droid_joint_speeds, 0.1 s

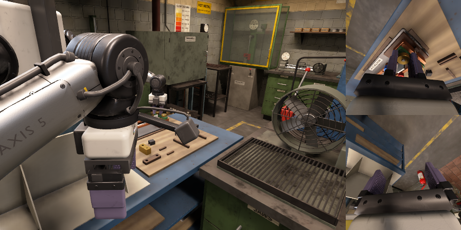R joints 37 72 -25 135 89 -110 54, 347 -357 299, 0 0 -100, 0 -100 0, 94. L joints 21 79 -43 103 75 -71 -84, 389 515 84, 0 0 -100, 97 -26 0, 27. Torso joints 429. Base. Camera 411 -615 510, 5 93 -37, 100 -5 3

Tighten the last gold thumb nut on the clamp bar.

[0.00, 0.00, 0.00, 0.00, 0.00, 0.00, 0.00, 0.00, 0.00, 0.00, 0.00, 0.00, 0.00, 0.00, 0.00, 0.99, 0.000, 0.000, 0.000, 0.00]
